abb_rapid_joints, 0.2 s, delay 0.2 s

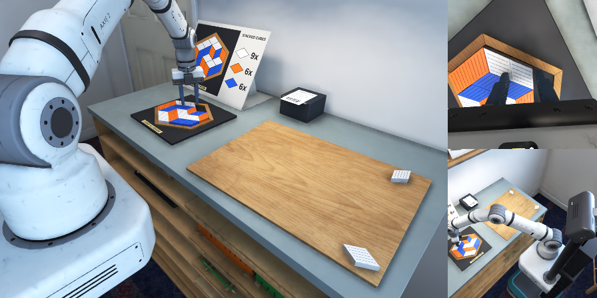R joints -37 60 69 0 51 -23, 602 402 40, 0 0 -100, 86 -50 0, 41. Torso joints 530. Base. Camera 36 -431 466, 55 63 -54, 74 -67 -2
MoveAbsJ [-36.6,59.8,69.4,0.1,50.9,-23.2], vmax, fine, tool0;
g_MoveTo 41.3;
Set_torso [530.0];
Set_base [0.0,0.0,0.0];

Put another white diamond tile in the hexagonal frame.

MoveAbsJ [-34.8,56.2,72.1,0.2,51.9,-24.0], vmax, fine, tool0;
g_MoveTo 45.3;
